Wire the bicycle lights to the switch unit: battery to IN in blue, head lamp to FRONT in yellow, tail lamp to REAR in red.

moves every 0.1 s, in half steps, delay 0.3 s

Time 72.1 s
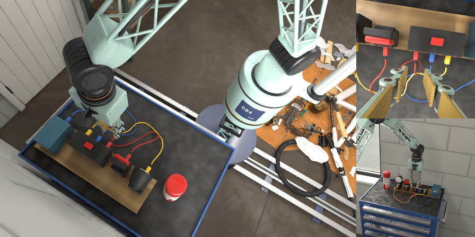C564 R465682325499600499413500550039e549527365

R523446541501500496540
R513466525501500496540
R505486512503500497540
R503496503503500497540
R499502497503500499540
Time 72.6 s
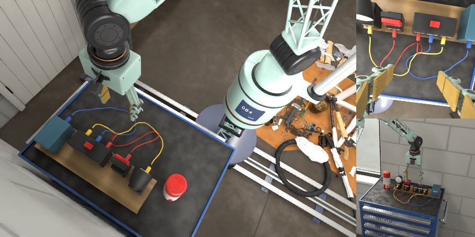C564 R472664337498600499414499550109e564516376

R498504499503500499532
hold
R500500500
hold
hold
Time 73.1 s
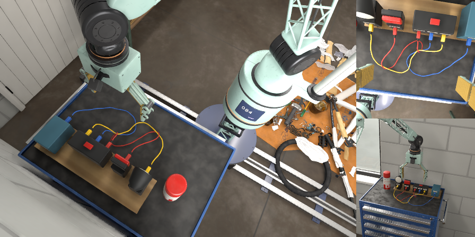C564 R473663338500600500414500550176e565515377

hold
hold
hold
hold
hold
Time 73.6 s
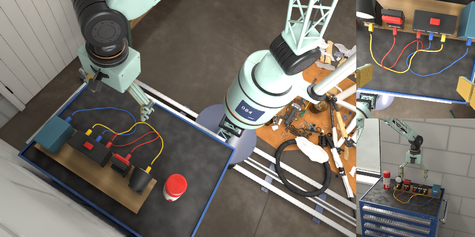C564 R473663338500600500414500550176e565515376

hold
hold
hold
hold
hold
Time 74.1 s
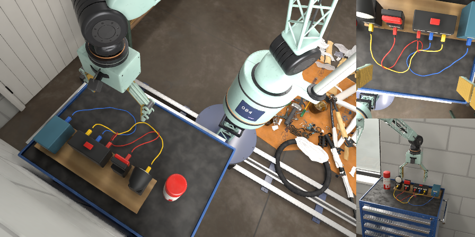C564 R473663338500600500414500550176e565515376

done
